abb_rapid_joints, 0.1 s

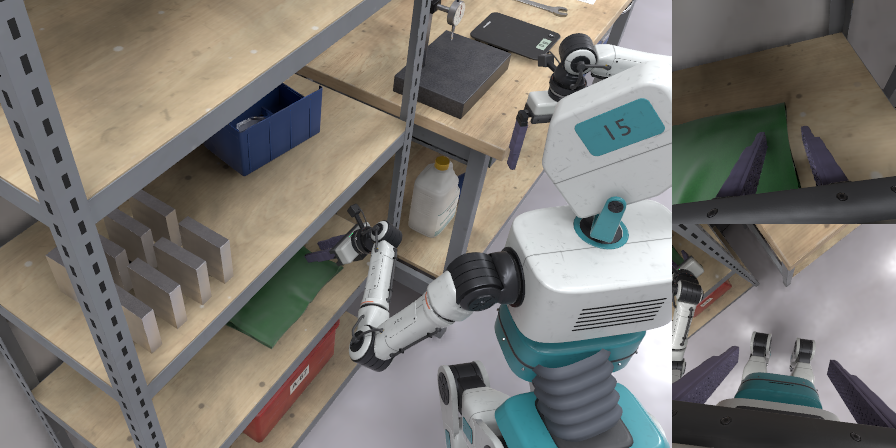R joints 148 8 -99 84 -33 98 -105, 304 14 996, 0 0 -100, 0 -100 0, 128. L joints 6 34 -14 106 -10 -84 62, 502 469 553, 48 58 -66, 72 -69 -9, 50. Torso joints 110. Camera -709 681 1949, 68 -15 -72, -18 -98 3
T_ROB_R: MoveAbsJ [148.3,8.5,-98.8,83.5,-32.9,97.8,-105.4], vmax, fine, tool0;
T_ROB_R: g_MoveTo 128.0;
T_ROB_L: MoveAbsJ [6.0,34.3,-13.7,106.2,-10.4,-83.9,62.3], vmax, fine, tool0;
T_ROB_L: g_MoveTo 50.0;
Set_torso [110.2];

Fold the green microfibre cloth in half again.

T_ROB_L: MoveAbsJ [5.0,34.0,-14.1,105.2,-11.8,-82.3,63.3], vmax, fine, tool0;
T_ROB_L: g_MoveTo 31.0;
